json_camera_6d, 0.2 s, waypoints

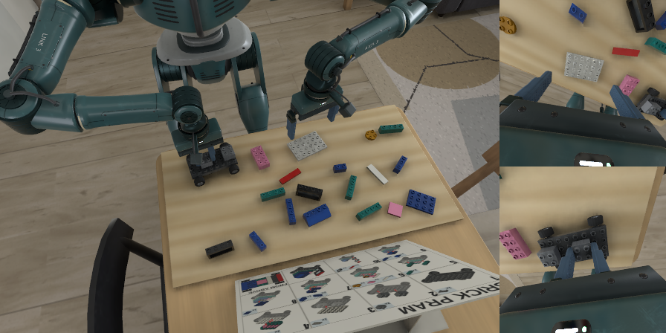R -119 -21 818, 5 50 86, -93 33 -14, 30. L 159 -107 802, 5 50 86, -90 41 -19, 110. Base. Camera 752, -4 -50 -86
{"right": {"position": [-0.119, -0.021, 0.818], "rotation": [0.356, 0.799, -0.484, -0.933, 0.329, -0.142], "gripper": 0.030}, "left": {"position": [0.159, -0.107, 0.802], "rotation": [0.443, 0.764, -0.469, -0.895, 0.405, -0.185], "gripper": 0.110}, "base": [0.000, 0.000, 0.000]}

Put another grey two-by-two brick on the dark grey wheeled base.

{"right": {"position": [-0.119, -0.016, 0.825], "rotation": [0.354, 0.801, -0.484, -0.934, 0.327, -0.141], "gripper": 0.020}, "left": {"position": [0.160, -0.107, 0.802], "rotation": [0.443, 0.765, -0.468, -0.895, 0.405, -0.185], "gripper": 0.110}, "base": [0.000, 0.000, 0.000]}
